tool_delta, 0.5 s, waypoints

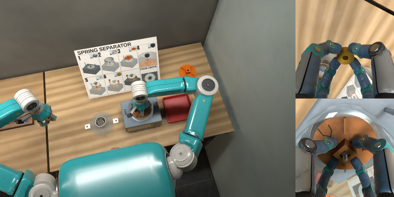R -44 1131 439, 0 100 0, -21 0 98, 35, tips 0 -24 123, 24 0 123, 0 24 123, -24 0 123. L -471 1046 359, 0 100 0, -99 0 17, 20, tips 0 17 122, 15 0 122, 0 -17 122, -19 0 122. Base. Camera 1246, -1 92 40, 100 1 0

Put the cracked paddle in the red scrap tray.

R500500502500500500489t500505500i495500500m500494500r506500500 L500500500500500500485t501484491i480500488m504523486r521500489 B500500500
